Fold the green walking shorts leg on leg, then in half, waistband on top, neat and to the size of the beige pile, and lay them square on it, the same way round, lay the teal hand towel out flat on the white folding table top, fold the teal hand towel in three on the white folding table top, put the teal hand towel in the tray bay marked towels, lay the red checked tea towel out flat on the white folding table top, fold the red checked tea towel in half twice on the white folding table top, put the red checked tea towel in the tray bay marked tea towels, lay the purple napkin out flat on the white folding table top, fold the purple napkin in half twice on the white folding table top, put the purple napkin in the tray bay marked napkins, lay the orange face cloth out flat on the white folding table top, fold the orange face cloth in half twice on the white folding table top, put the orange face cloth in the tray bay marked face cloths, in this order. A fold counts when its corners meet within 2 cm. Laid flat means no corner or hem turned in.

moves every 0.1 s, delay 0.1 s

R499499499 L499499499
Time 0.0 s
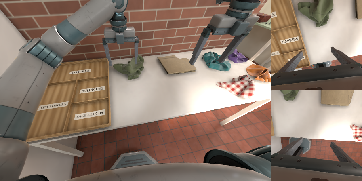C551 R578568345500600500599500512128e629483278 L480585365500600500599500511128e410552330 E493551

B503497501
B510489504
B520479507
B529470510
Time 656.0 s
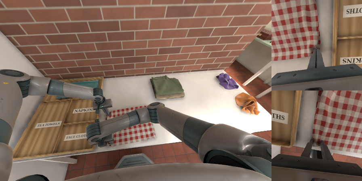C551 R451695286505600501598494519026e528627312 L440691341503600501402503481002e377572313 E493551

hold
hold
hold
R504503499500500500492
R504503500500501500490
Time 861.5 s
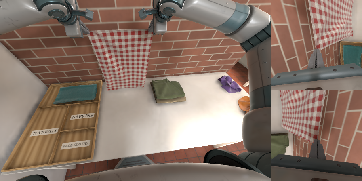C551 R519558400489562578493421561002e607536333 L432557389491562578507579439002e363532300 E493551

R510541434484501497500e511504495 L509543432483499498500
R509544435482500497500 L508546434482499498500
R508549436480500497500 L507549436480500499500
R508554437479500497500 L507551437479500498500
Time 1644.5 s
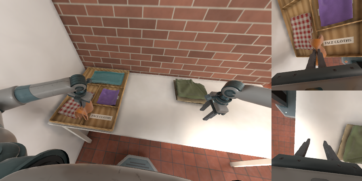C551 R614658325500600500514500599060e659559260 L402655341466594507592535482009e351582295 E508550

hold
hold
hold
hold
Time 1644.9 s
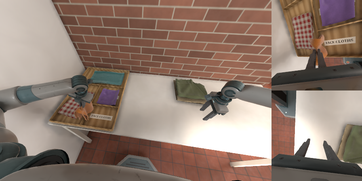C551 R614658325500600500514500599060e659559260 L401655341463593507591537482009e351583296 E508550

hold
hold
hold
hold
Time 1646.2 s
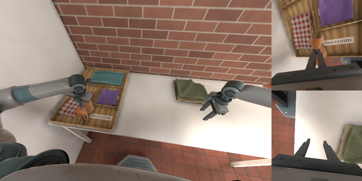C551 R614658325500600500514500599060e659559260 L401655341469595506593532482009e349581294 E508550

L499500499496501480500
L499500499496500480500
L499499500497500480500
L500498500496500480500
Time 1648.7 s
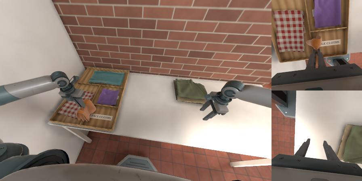C551 R614658326500600500514500599060e659559260 L402658341502600500599498490009e341573281 E508550

L516509497
L515509496500499500500
L515509496500500499500
L514509497500501498500
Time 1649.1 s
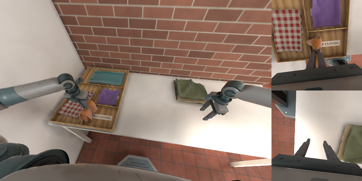C551 R614658325500600500514500599060e659559260 L407662340501600500600499491009e344577285 E508550

L512507498500501497500e504504506
L510505499
hold
hold
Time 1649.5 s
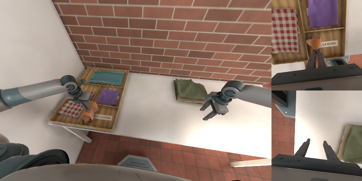C551 R614658325500600500514500599060e659559260 L410664340503600500599497490009e345578286 E508550

hold
L500499499500500500500
hold
hold
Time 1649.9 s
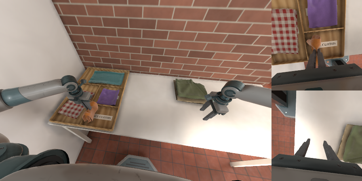C551 R614658325500600500514500599060e659559260 L411664340503600500599497490009e345578287 E508550

hold
hold
hold
hold
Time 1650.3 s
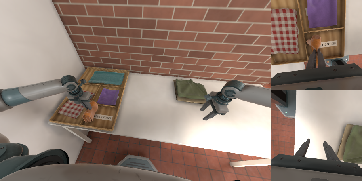C551 R614658325500600500514500599060e659559260 L411664340503600500599497490009e345578287 E508550

hold
hold
hold
L502501499500500501500
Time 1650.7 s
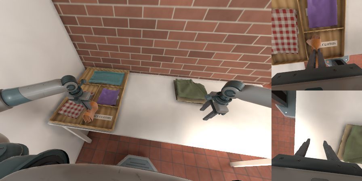C551 R614658325500600500514500599060e659559260 L411664340503600500599497490009e345578287 E508550

L505503498500500502500
L509506498500500504500
L512508498501500505500
L513509498501500506500
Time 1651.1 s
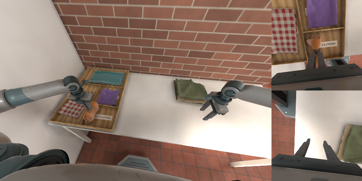C551 R614658326500600500514500599060e659559260 L413665340500600500599500489009e347581289 E508550

L513509498501500506500
L514509497501500505500
L513509497501501505500
L513510497501501505500
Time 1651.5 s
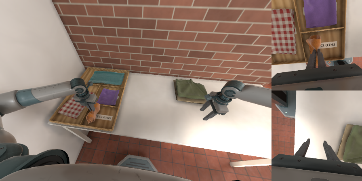C551 R614658325500600500514500599060e659559260 L417669339495600500599505489009e351586293 E508550

L512511497501501505500
L511510497501501504500
L508508497
L505505498500500502500
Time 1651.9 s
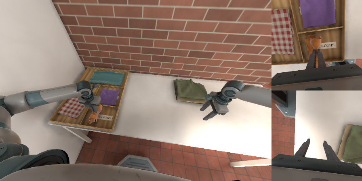C551 R614658325500600500514500599060e659559260 L420672339491600501599509488008e354589296 E508550

L502502499500500502500
hold
hold
L500499499
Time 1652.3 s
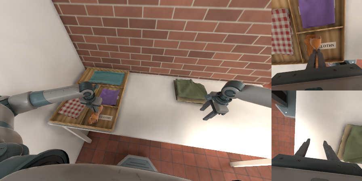C551 R614658325500600500514500599060e659559260 L421673339489599501599511488008e355591297 E508550

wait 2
L497496500500500499500
L495493500500501498500
L490490501500501497500
L487489501500501497500
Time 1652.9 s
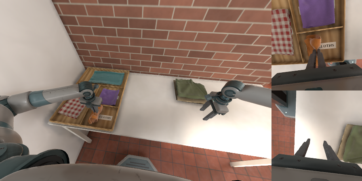C551 R614658325500600500514500599060e659559260 L421672339491600501599509487008e354589296 E508550

L485487501500501496500
L486486501499501496500
L485485502499502496500
L485484503499502496500
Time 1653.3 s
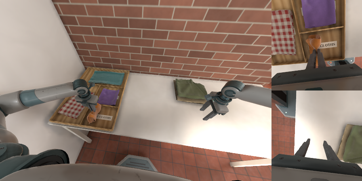C551 R614658325500600500514500599060e659559260 L417668339494600501599506487008e351586293 E508550

L485484504500503495500
L486485504500503495500
L486488505500504496500
L486492506499504496500
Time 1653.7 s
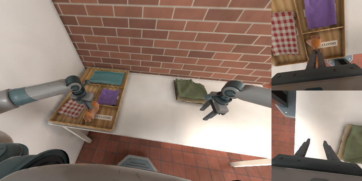C551 R614658325500600500514500599060e659559260 L413664341499600500599501484009e347581289 E508550

L489496506499504497500
L491500505
L496504502500503499500
L500507500501502500500
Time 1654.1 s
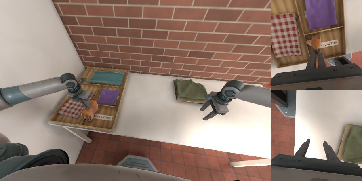C551 R614658326500600500514500599060e659559260 L409662343502600499598497480009e345578287 E508550

L505509498501501502500
L509509497501501504500
L512509497501500505500
L514510497501500506500
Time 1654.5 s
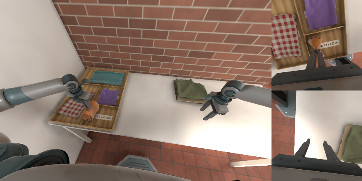C551 R614658326500600500514500599060e659559260 L410665343501600500598499479008e346580288 E508550

L515510496501500506500
L515510495502501505500
L514510495502501505500
L513509496501501504500
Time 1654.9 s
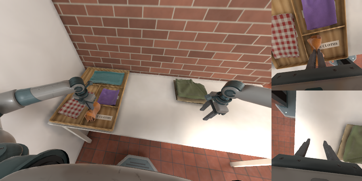C551 R614658325500600500514500599060e659559260 L414668342495600501598505479008e350584292 E508550

L511508497501500504500
L509507498501500503500
hold
L503502499
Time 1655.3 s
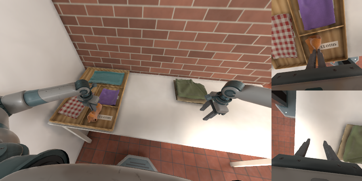C551 R614658325500600500514500599060e659559260 L418671341491600502597509479008e353588295 E508550

L501500499500500501500
hold
hold
hold
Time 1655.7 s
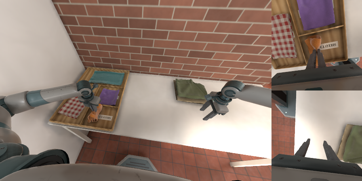C551 R614658325500600500514500599060e659559260 L418672341490599502597510479008e354589296 E508550

L497496499
L494493499500500499500
L490490500500500497500
L487489501499500496500
L486487502499500496500
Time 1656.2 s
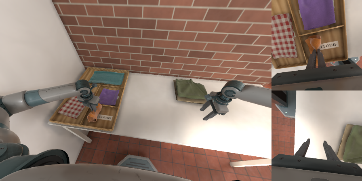C551 R614658325500600500514500599060e659559260 L417670341492600502598508479008e351587294 E508550

L485486503499501495500
L485485503499501495500
L485484503499501495500
L485485502499501494500
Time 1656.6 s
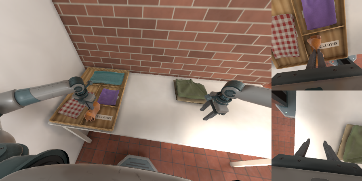C551 R614658325500600500514500599060e659559260 L413667342496600501598504479008e349583291 E508550

L485486503499502494500
L486490505499502495500
L489495506499503497500
L493501505
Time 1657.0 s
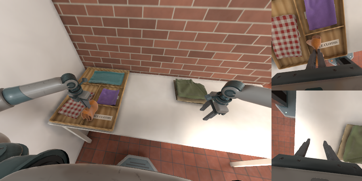C551 R614658325500600500514500599060e659559260 L408663343502600499597498478008e345578287 E508550

L498506503e502500503
L503509501501501501500
L507509499502501503500
L511509497502500505500
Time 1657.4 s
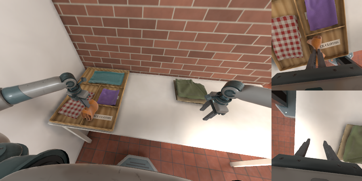C551 R614659325500600500514500599060e659560260 L407665345502600499597497476008e346579288 E508550

L514508497502500505500
L515509496501500505500
L515509496501501505500
L514509495501501505500
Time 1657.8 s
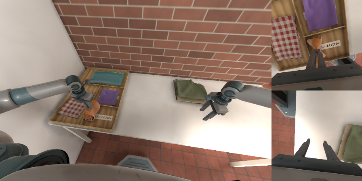C551 R614659325500600500514500599060e659560260 L411668344497600501597503476008e349583292 E508550

L513509495502501505500
L512510494502500505500
L511511494501500505500
L511512495501500505500
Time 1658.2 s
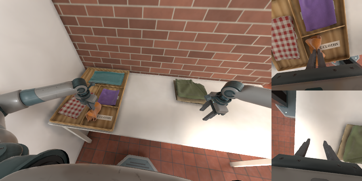C551 R614659325500600500514500599060e659560260 L415671343492600502597508476008e352588295 E508550

L511512496501500505500
L510511497502499506500
L510511497502499506500
L510511496502499506500
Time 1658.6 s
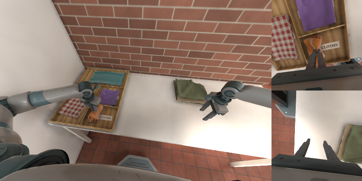C551 R614659325500600500514500599060e659560260 L418675342487599503596513476008e355591297 E508550

L510512495502499506500
L508511496
L506509496501500504500
hold
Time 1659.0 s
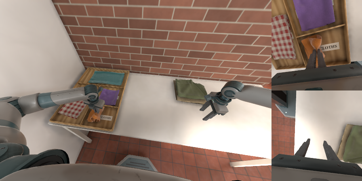C551 R614659325500600500514500599060e659560260 L421679341481598505596519478008e360596300 E508550

hold
hold
L500500499
hold
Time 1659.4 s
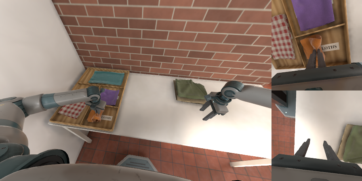C551 R614659325500600500514500599060e659560260 L422680340480598505595521478008e361597300 E508550

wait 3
L499499500
hold
hold
L501501498501499502500
L504504497501499504500
L507507496501499506500
L508509497501499508500
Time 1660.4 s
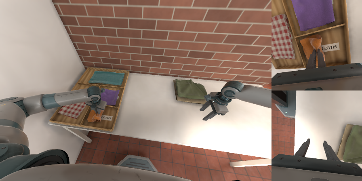C551 R614659325500600500514500599060e659560260 L423681340478597505595523478008e363599302 E508550

L508510498502499509500e521514515
L508510498502499509500
L507509499503499509500
L506508498502499510500
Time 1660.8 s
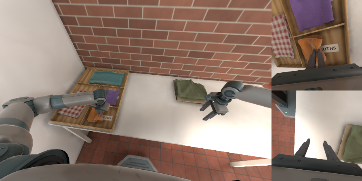C551 R614659325500600500514500599060e659560260 L425684340470595506593530480008e367602305 E508550

L505507498502500510500
L505506498502500510500
L504505499502500508500
L503504498502500506500
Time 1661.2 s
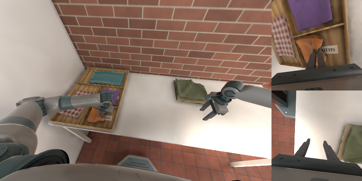C551 R614659325500600500514500599060e659560260 L427686340460591508589541481008e376608309 E508550

hold
hold
hold
L500500499500500501500
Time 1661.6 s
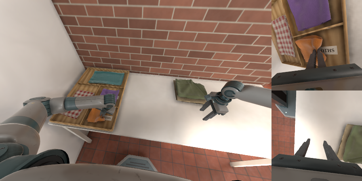C551 R614659325500600500514500599060e659560260 L428687339456589509588545481008e377609310 E508550

hold
hold
hold
L504498498500500500509
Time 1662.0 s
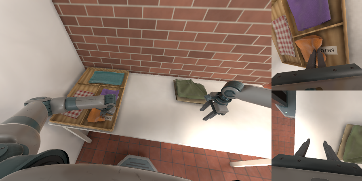C551 R614659325500600500514500599060e659560260 L428687339456589509587545481008e378609310 E508550

L508496497500500499534
L514493496499500496500
L516490496498500491500
L514486496497500485500
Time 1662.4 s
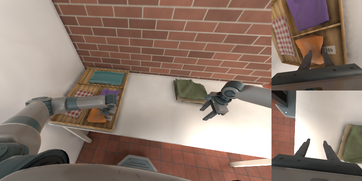C551 R614659325500600500514500599060e659560260 L430686339457590509588544481042e379610310 E508550

L510483496496500481500
L505477497496500479500
L502473498496500478505
L500473499496500480500
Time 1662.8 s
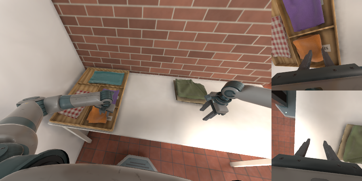C551 R614659325500600500514500599060e659560260 L434682338473596505594528480042e372606307 E508550

L498477500497500484500
L498485500498500489497
hold
hold
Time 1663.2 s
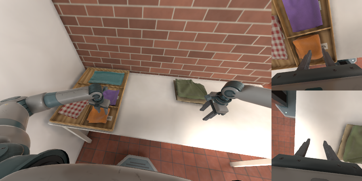C551 R614659325500600500514500599060e659560260 L434675338491600502597509479047e363598302 E508550

L500498499
hold
hold
hold
hold
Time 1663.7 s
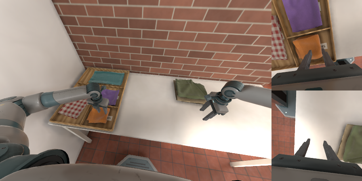C551 R614659325500600500514500599060e659560260 L434674338493600502598507479044e361598301 E508550

L495499499500504499503
L489498498500509497508
L481497498500515495500
L475496498500519493505
L473496499500521492500
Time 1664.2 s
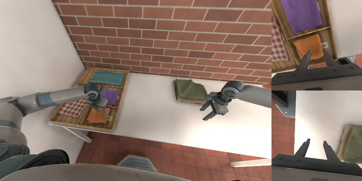C551 R614659325500600500514500599060e659560260 L431673338496600502596505472052e358595299 E508550

L473496499500522491506
L473497499500523491500
L474497499500523491505
L475498499500523491500
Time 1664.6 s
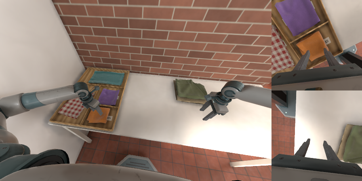C551 R614659325500600500514500599060e659560260 L423673338505600501587496450063e350587291 E508550

L477499499500523491506
L478500499501523491500
L480500500503523492507
L480501500504523492500
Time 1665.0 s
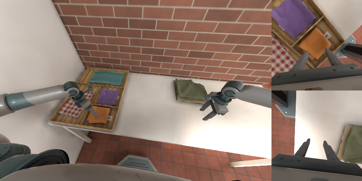C551 R614659326500600500514500599060e659560260 L415673337516599498568488428081e344580283 E508550

L481502499505523492507
L481503499506522492500
L482504499506522492507
L483504500506522492500
